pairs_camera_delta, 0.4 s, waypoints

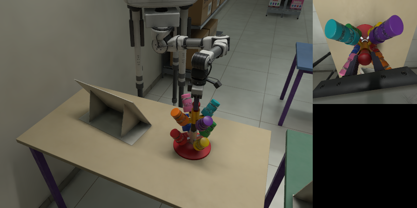R 187 3 1091, 2 80 59, -25 58 -78, 36. Base. Camera 926, -2 -81 -59

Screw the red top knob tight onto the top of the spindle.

position x=+0 y=+0 z=+0 rotation rx=+0.0 ry=-0.4 rz=-0.3 grip=+18 | base forward=+0 left=+0 turn_left=+0.0
